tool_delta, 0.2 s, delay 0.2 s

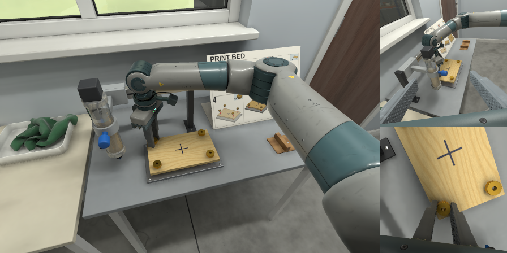R -133 517 459, -1 100 0, -30 0 -95, 27. L -383 182 181, 71 44 55, 62 0 -79, 110. Base. Head -14 44. Camera 573, 0 70 72, 100 0 0

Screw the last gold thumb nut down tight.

R500499500501500593473 L500500500 B500500500
